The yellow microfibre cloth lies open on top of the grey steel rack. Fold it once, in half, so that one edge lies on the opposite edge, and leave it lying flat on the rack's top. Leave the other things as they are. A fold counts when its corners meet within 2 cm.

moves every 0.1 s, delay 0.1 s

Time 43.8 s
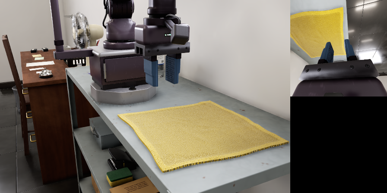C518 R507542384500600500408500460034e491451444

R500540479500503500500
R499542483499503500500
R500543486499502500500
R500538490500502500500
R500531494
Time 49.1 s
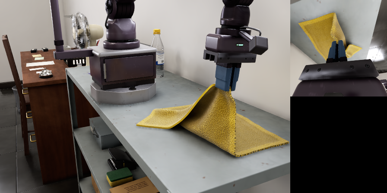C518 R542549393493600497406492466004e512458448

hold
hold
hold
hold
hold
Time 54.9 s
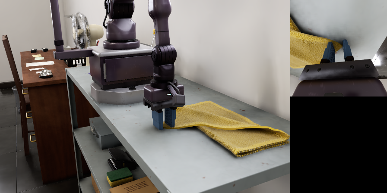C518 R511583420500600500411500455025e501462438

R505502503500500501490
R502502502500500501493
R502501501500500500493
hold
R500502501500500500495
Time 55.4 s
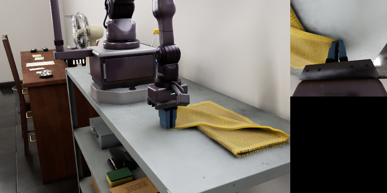C518 R513583421500600500411500455006e503462439

hold
hold
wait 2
R502493503500498501500
R505484507500496502500
R510474512500492503500
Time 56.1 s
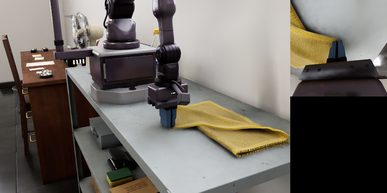C518 R513581422500600500411500454003e504461440

R516466518500488504500
R522461524500484505500
R525461529501482506500
R527466532501482506500
R529473534500482506500
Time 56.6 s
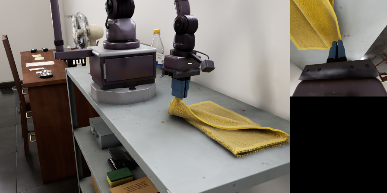C518 R522565431493600499423494437003e508446459

R531484534500483505500
R531495534500484505500
R530508533500486504500
R528520532500488504500
R526529529501491503500
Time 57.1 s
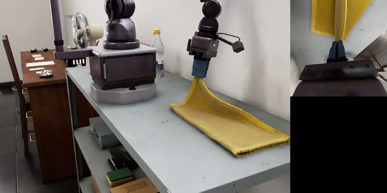C518 R540557451483598494450486415003e516444473

R523534526501493501500
R518535521500496500500
R514532516
R509525510
R505518505
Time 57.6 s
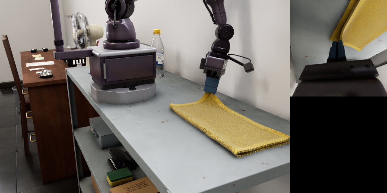C518 R550573463480598493460485410003e533457477

R502509502
hold
hold
R500497500500500500525
R500493500500501500532
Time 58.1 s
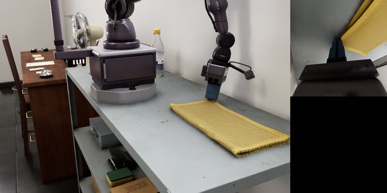C518 R552579466481598493460485410003e536461477

R501484502500506499500
R502475503500512497540
R501472501500516496540
R500473498500518495539
R499470493500522494500
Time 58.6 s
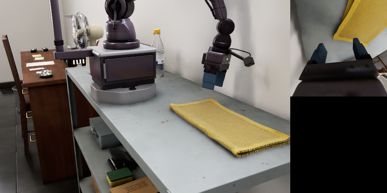C518 R553568466485599496442488419084e530453478

R499466488500525493500
R498465484500527493500
R497467483500526493500
R498473484500522494500
R498480487500516496500
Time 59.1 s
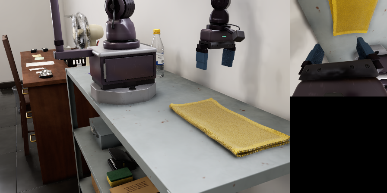C518 R552550459497600500411498455094e515441479

R499490493500508498500
R500497498
hold
R500500500499500500500
hold
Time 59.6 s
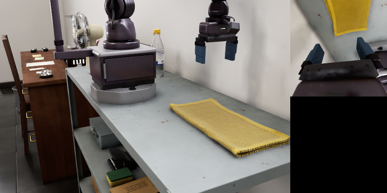C518 R551546456500600500406500465094e510439479

R500500500500500500500
hold
hold
hold
hold
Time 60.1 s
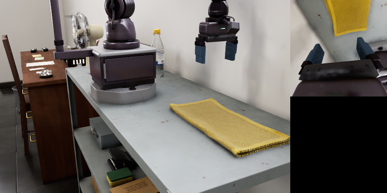C518 R551546456500600500406500465094e510439480

hold
hold
hold
hold
hold
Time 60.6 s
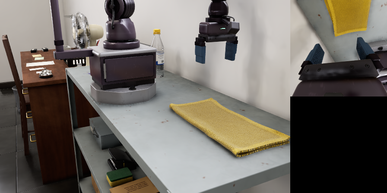C518 R551546456500600500406500465094e510439480

done
